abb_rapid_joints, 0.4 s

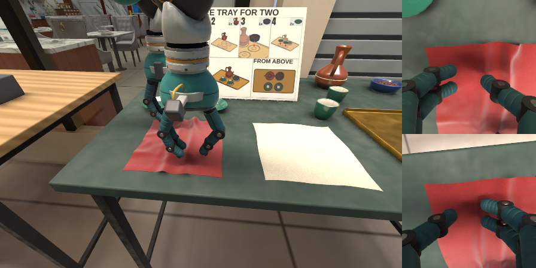R joints 98 6 -90 68 92 -74 -23, 409 140 40, 0 -1 -100, -25 97 -1, 28, tips 0 -23 145, 12 22 147, -12 22 146. L joints 85 59 -90 88 -88 68 -29, 504 244 41, -1 0 -100, 25 -97 0, 28, tips 0 23 145, 12 -23 147, -12 -22 146. Torso joints 480. Base. Head 22 36. Camera 189 33 250, 75 30 -59, 38 -93 0
T_ROB_R: MoveAbsJ [97.9,5.9,-90.0,68.0,91.8,-73.6,-23.0], vmax, fine, tool0;
T_ROB_R: g_MoveTo 27.5;
T_ROB_R: Set_thumb [0.0,-22.7,145.0];
T_ROB_R: Set_index [11.5,22.0,146.6];
T_ROB_R: Set_middle [-11.5,21.8,146.3];
T_ROB_L: MoveAbsJ [85.1,58.5,-89.8,87.8,-87.6,68.5,-29.2], vmax, fine, tool0;
T_ROB_L: g_MoveTo 27.9;
T_ROB_L: Set_thumb [0.0,22.8,145.3];
T_ROB_L: Set_index [11.5,-22.6,146.6];
T_ROB_L: Set_middle [-11.5,-21.7,146.4];
Set_torso [480.0];
Set_base [0.0,0.0,0.0];
Set_head [22.1,36.1];

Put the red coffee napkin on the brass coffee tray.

T_ROB_R: MoveAbsJ [99.1,-0.6,-90.0,60.8,93.4,-73.9,-23.3], vmax, fine, tool0;
T_ROB_R: g_MoveTo 27.3;
T_ROB_R: Set_thumb [0.0,-23.8,145.1];
T_ROB_R: Set_index [11.5,22.2,146.5];
T_ROB_R: Set_middle [-11.5,20.9,145.9];
T_ROB_L: MoveAbsJ [85.9,53.9,-89.4,83.4,-87.3,69.4,-28.8], vmax, fine, tool0;
T_ROB_L: g_MoveTo 28.1;
T_ROB_L: Set_thumb [0.0,23.0,145.3];
T_ROB_L: Set_index [11.5,-22.5,146.5];
T_ROB_L: Set_middle [-11.5,-22.2,146.5];
